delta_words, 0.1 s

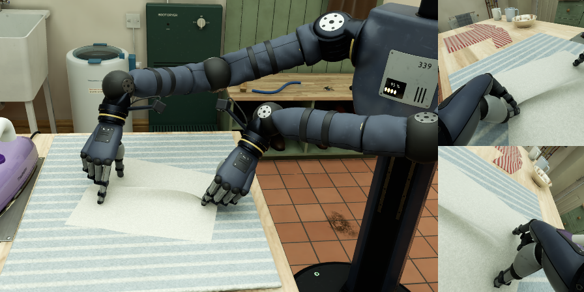R -214 584 867, 0 100 0, -21 0 -98, 66, tips 15 -8 124, 15 102 125, 6 44 74, -10 40 66, -21 39 60. L 3 582 823, -48 87 9, 21 2 98, 0, tips 17 -37 126, 17 -52 125, 7 -44 65, -10 -42 58, -22 -41 53. Camera 597, 2 48 88, 100 -5 0

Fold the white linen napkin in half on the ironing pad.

R left 1 down 4 tipaway 0 close 3t500500500i500501499m500500500r500500499l500500500 L left 1 down 3 near 2 tipaway 0t499489496i501508497m500500501r500500500l500500500
